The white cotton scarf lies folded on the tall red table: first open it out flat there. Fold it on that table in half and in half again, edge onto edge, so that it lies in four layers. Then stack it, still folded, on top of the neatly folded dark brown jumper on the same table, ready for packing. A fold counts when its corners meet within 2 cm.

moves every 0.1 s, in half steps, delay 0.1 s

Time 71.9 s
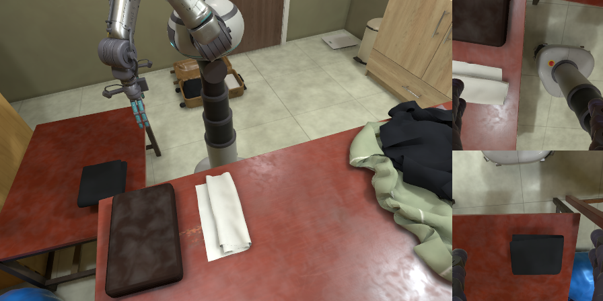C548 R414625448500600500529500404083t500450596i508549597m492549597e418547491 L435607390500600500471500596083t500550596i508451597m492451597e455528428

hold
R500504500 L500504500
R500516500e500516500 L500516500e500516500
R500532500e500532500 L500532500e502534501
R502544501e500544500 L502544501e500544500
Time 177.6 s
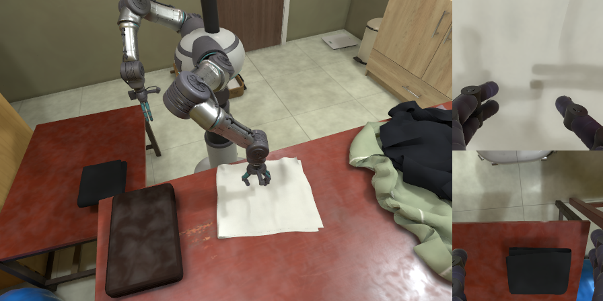C548 R414651448500600500529500404083t500450596i508549597m492549597e418573491 L511667371500600500400500492040t500526596i508474597m492475597e471586377

L497500497
L478500473
L455500446500502500500
L442500429
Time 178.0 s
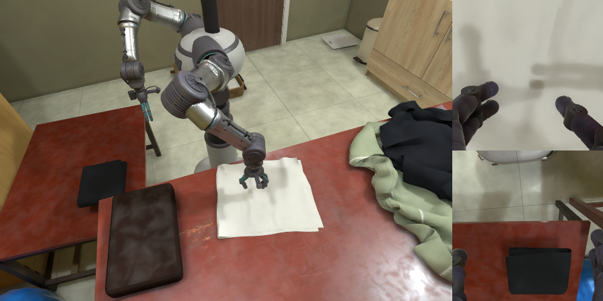C548 R414651448500600500529500404083t500450596i508549597m492549597e418573491 L506667365500600500400500492040t500526596i508474597m492475597e468586377

L436500422
L435500420
L434500417499502502500
L434500417
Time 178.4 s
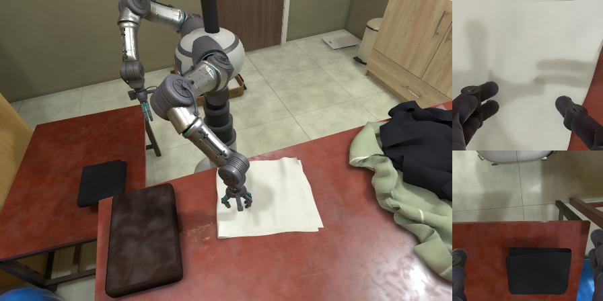C548 R414651448500600500529500404083t500450596i508549597m492549597e418573491 L492667348500600500400500493040t500526596i508474597m492475597e462590379

L440500424
L461500454
L486500485498500499500
hold
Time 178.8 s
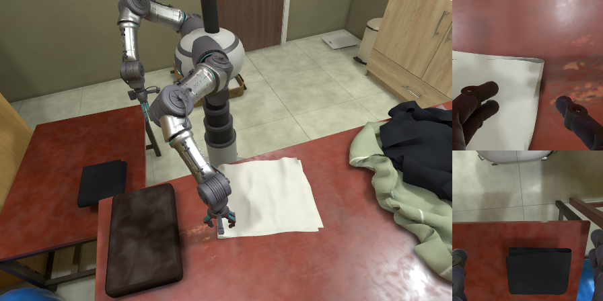C548 R414651448500600500529500404083t500450596i508549597m492549597e418573491 L484667337500600500400500494040t500526596i508474597m492475597e460595378

L502500501500500500500
hold
hold
L502522501500502500500e499522496
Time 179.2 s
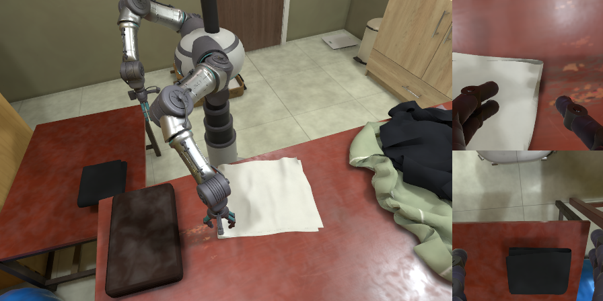C548 R414651448500600500529500404083t500450596i508549597m492549597e418573491 L484668337500600500400500494040t500526596i508474597m492475597e460595378

L502546501
L502552501500502500500
L504544501
L501524503
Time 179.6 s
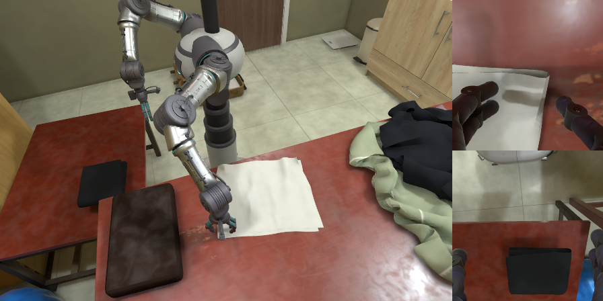C548 R414651448500600500529500404083t500450596i508549597m492549597e418573491 L484678337500600500400500495040t500526596i508474597m492475597e462602376

L499508502
hold
L500502500i500501500
Lt500498500i500502500m500502500
Lt500495500i500505500m500505500
hold
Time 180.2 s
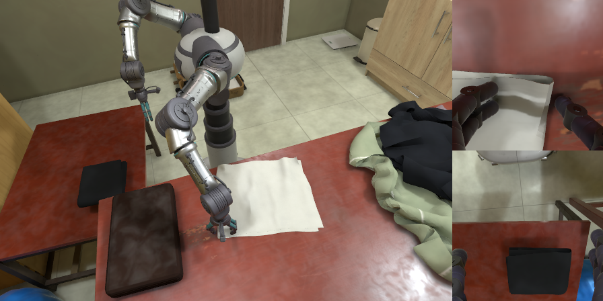C548 R414651448500600500529500404083t500450596i508549597m492549597e418573491 L484678338501600500400501495038t500524596i508475596m492475596e462602376

Lt500495500i500505500
Lt500495500i500505500m500505500
Lt500495500
Lt500495500i500504500m500504500
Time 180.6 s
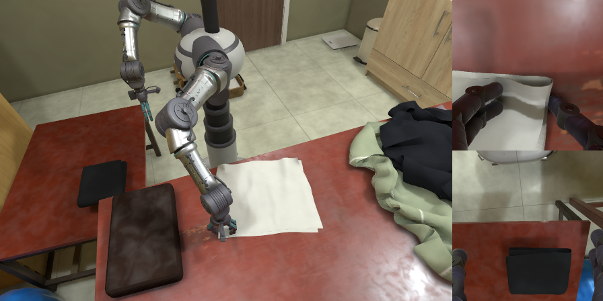C548 R414651448500600500529500404083t500450596i508549597m492549597e418573491 L484678338501600500400501495028t500518596i508479596m492479596e462602376

Lt500495500i500504500m500504500
Lt500495500i500504501m500504501
Lt500495500i500504501m500504501
Lt500495500i500504500m500504500
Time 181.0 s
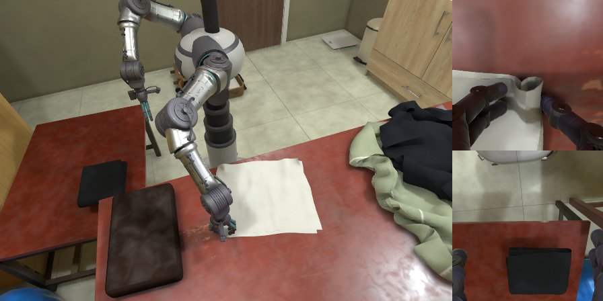C548 R414651448500600500529500404083t500450596i508549597m492549597e418573491 L484678338501600500400501495020t500512596i508481597m492481597e462602376

Lt500495500i500505500m500505500
Lt500495500i500505500m500505500
Lt500495500i500505500m500505500
Lt500495500i500505500m500505500
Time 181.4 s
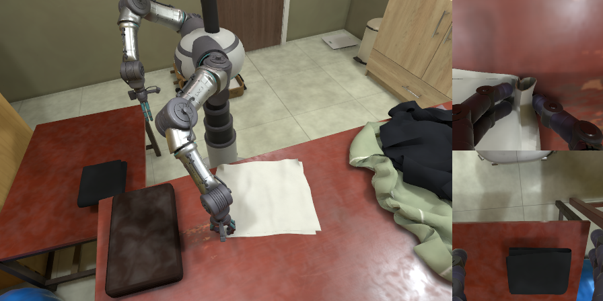C548 R414651448500600500529500404083t500450596i508549597m492549597e418573491 L484678338501600500400501495010t500507596i508485597m492485597e462602376

Lt500495500i500505500m500505500
Lt500495500i500505500m500505500
Lt500494499i500505500m500505500
Lt500494499i500505500m500505500
Li500506500m500505500
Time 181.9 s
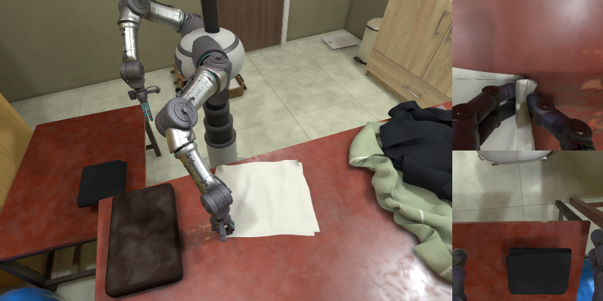C548 R414651448500600500529500404083t500450596i508549597m492549597e418573491 L484678338500600500400500495003t500503597i508488597m492489597e462602376

Lt500498499m500506500
Li500502499m500507499
Lm500507499
Lt500495498i500504499m500504499
Lt500490496i500508498m500507498
Lt500487493i500511497m500510496
Lt500485492i500512496
hold
Lt500486492m500511496
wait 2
L500496500
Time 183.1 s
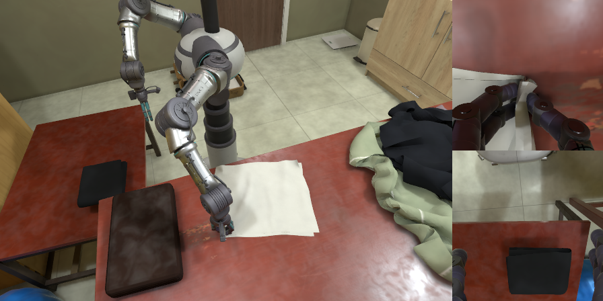C548 R414651448500600500529500404083t500450596i508549597m492549597e418573491 L484678338500600500400500495001t500503597i508489597m492491597e462602376

L498490499
L492488499
L487486500
L485486501
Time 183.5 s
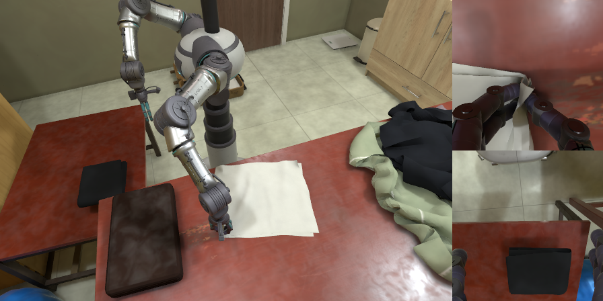C548 R414651448500600500529500404083t500450596i508549597m492549597e418573491 L483676337500600500400500495000t500502597i508490597m492491597e461601377

L485488501
L491492501
hold
hold
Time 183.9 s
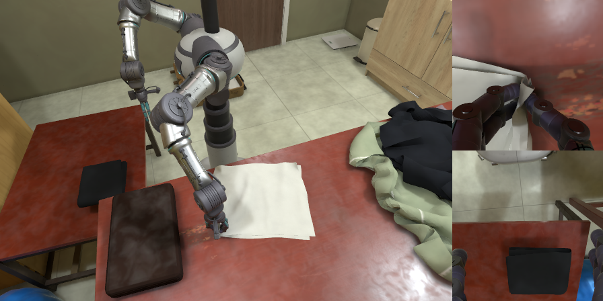C548 R414651448500600500529500404083t500450596i508549597m492549597e418573491 L481674338500600500400500495000t500502597i508490597m492491598e459599378

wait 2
L502510501
L504518501
hold
L502504501
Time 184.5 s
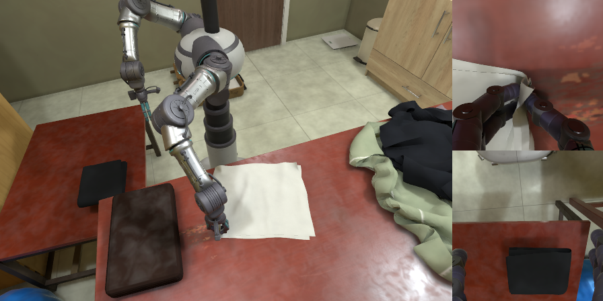C548 R414651448500600500529500404083t500450596i508549597m492549597e418573491 L481677338500600500400500495000t500502597i508490597m492491597e460601377

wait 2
Li500510496m500510495
Lt500493495i500506497m500506497
Lt500506499i500498499m500497499
Lt500515499i500493499m500492499
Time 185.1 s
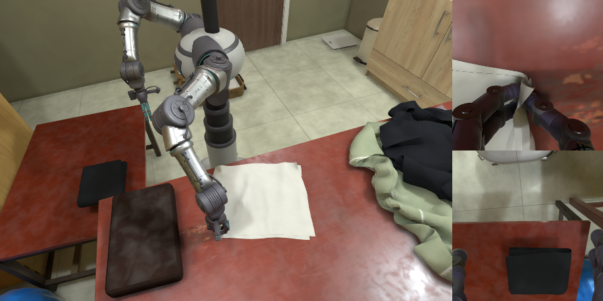C548 R414651448500600500529500404083t500450596i508549597m492549597e418573491 L481677338500600500400500495001t500504596i508490597m492491597e460601377

Lt500516499i500491500m500490500
hold
Lt500505500m500496500
Li500499500m500499500
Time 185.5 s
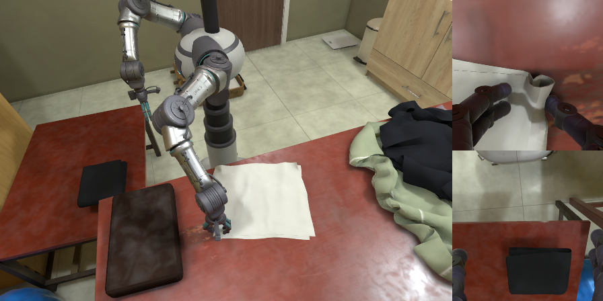C548 R414651448500600500529500404083t500450596i508549597m492549597e418573491 L481677338500600500400500495025t500519596i508482596m492482597e460601377

L500494500
L500474500
L502454501500502500500t500502500i500498500m500498500
L515454499500508500500t500506500i500494500m500494500
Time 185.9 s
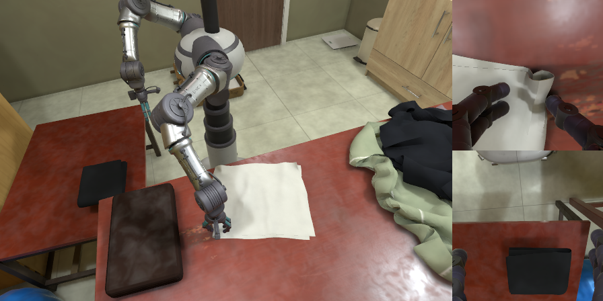C548 R414651448500600500529500404083t500450596i508549597m492549597e418573491 L481672338500600500400500495025t500519596i508482596m492482597e459598378

L534468495500516500500t500509500i500491500m500491500
L551486493500524500500t500511500i500489500m500489500
L563498490500530500500t500512500i500488500m500488500
L567506490500532500500t500509500i500490500m500490500
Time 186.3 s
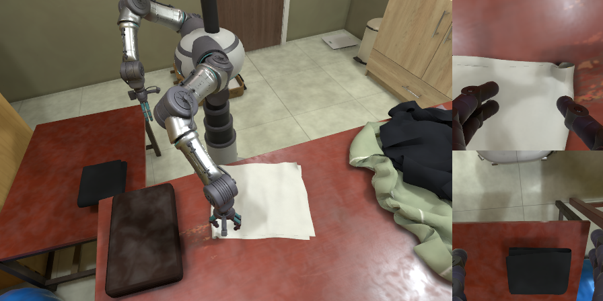C548 R414651448500600500529500404083t500450596i508549597m492549597e418573491 L491668336500600500401500512048t500530596i508471597m492471597e466595376

L563506490500530500500t500506500
L540504495500520500500
hold
hold
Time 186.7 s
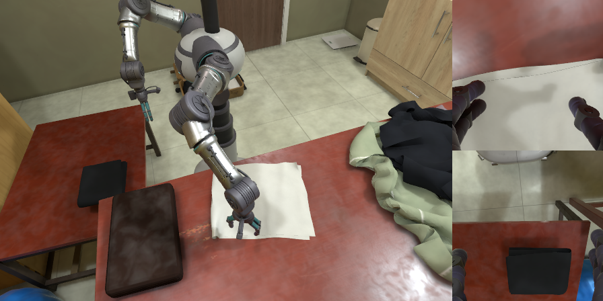C548 R414651448500600500529500404083t500450596i508549597m492549597e418573491 L500669335500600500404500527059t500536596i508465597m492465597e473597373

hold
L492518497499504502500
L487536495499506502500e501526496
L486540493499508502500
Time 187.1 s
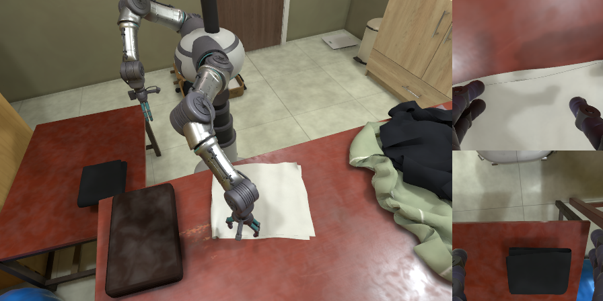C548 R414651448500600500529500404083t500450596i508549597m492549597e418573491 L498673334499600500404499529060t500536596i508465597m492465597e473599373

L489536496
L494526498500504500500
L498518499
hold
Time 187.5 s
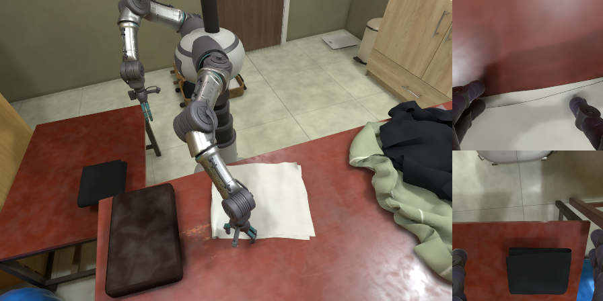C548 R414651448500600500529500404083t500450596i508549597m492549597e418573491 L497678333499600500405499532060t500536596i508465597m492465596e474603372

hold
hold
L497504501501498503500t500502500i500498500m500498501
L496504501t500501500i500499500m500500501
L494504500500496500500t500505500i500496500m500496501
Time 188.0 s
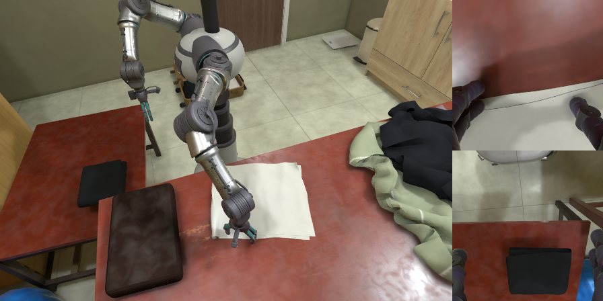C548 R414651448500600500529500404083t500450596i508549597m492549597e418573491 L497678333499600500405499532061t500536596i508464597m492463596e474604372

L494504500500496500500t500503500i500499500m500499501
L494504500499496502500t500507499i500496500m500496500
L494504500499496502500t500505499i500499500m500498500
L494504500t500508499i500496500m500495500
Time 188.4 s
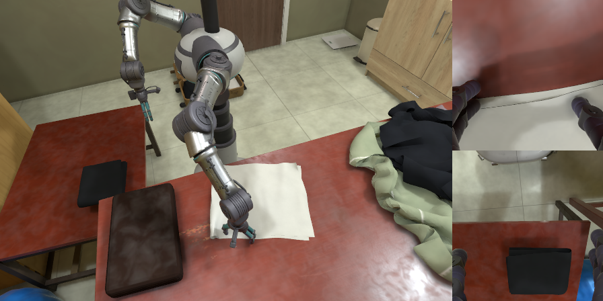C548 R414651448500600500529500404083t500450596i508549597m492549597e418573491 L496679333499600500404499529068t500539596i508461597m492460596e473603373

L496504501502496501500t500509499i500495500m500494500
Lt500508499i500495500
Li500496500m500496500
L499504502499500502500t500502500i500499500
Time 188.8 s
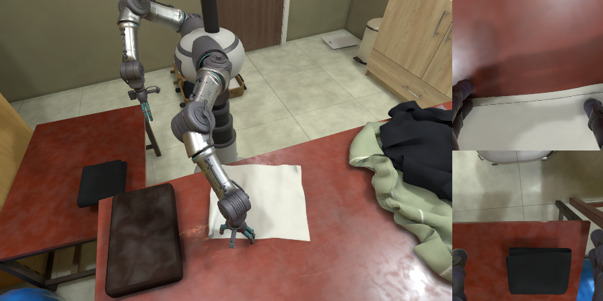C548 R414651448500600500529500404083t500450596i508549597m492549597e418573491 L495679333500600501404499527081t500548595i508456597m492455596e472604373

Lt500500501
Lt500499501m500499501
Lt500498501
L502498501t500497501i500502501m500501501
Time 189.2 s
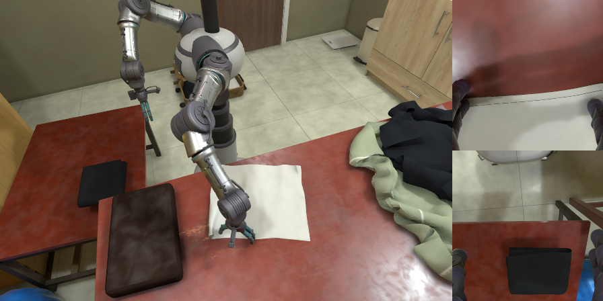C548 R414651448500600500529500404083t500450596i508549597m492549597e418573491 L494679334499600500404499527083t500549595i508455597m492454597e472603373

L502476501t500492502i500505501m500506501
L496450501t500487503i500509502m500510502
L469448508500490500500t500487503i500509502m500510502
L439462517500480500500t500490501i500508501m500508501
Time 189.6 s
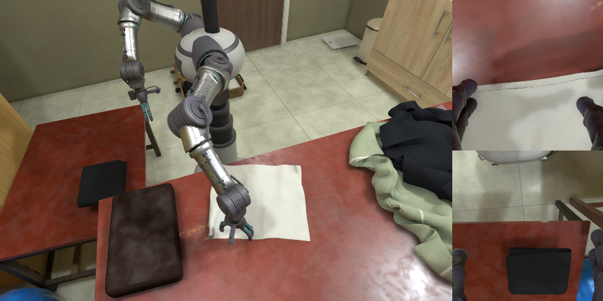C548 R414651448500600500529500404083t500450596i508549597m492549597e418573491 L492671334499600500403499525064t500537598i508462598m492461599e469598374

L414480522501472498500t500505497i500498498m500497498
L408492525501470498500t500505497i500499498m500498498
L441496517501480498500t500501498i500502498m500501498
L479498505t500494499i500507499m500507499
